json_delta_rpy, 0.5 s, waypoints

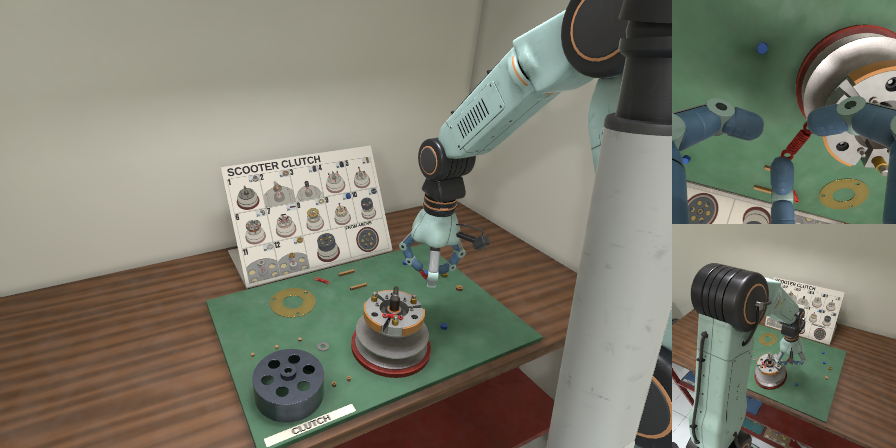R 398 -11 147, 1 -1 -100, 10 99 -1, 36, tips 0 -24 131, 24 12 132, -23 12 131. Base. Camera -172 471 654, 79 -38 -48, -42 -91 1

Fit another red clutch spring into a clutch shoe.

{"arm": {"position": {"x": -26.8, "y": 52.5, "z": -11.6}, "rotation": {"roll": 0.3, "pitch": 0.6, "yaw": -0.5}, "grip": 0.15, "thumb": {"thumb_x": 0.0, "thumb_y": 0.2, "thumb_z": -0.1}, "index": {"index_x": -3.5, "index_y": -0.7, "index_z": -1.2}, "middle": {"middle_x": 2.8, "middle_y": -0.5, "middle_z": -0.7}}, "base": {"forward": -0.1, "left": 0.0, "turn_left": 0.0}}
